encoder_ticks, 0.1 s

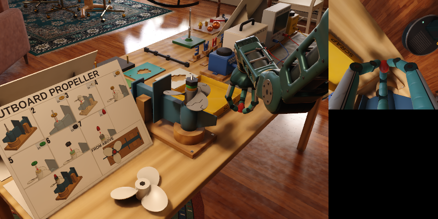R joints 54 30 63 -19 -58 -149, 370 -444 105, 0 0 -100, -19 98 0, 17, tips 0 -15 152, 16 9 153, -14 8 151. Torso joints 798. Base. Camera 125 440 674, 44 -71 -55, -85 -53 0
2657,2393,2766,1831,1389,349,17,0,-15,152,16,9,153,-14,8,151,798,0,0,2048

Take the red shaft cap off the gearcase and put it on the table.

2664,2394,2666,1833,1500,343,2,0,7,139,-13,-8,131,13,-7,132,798,0,0,2048
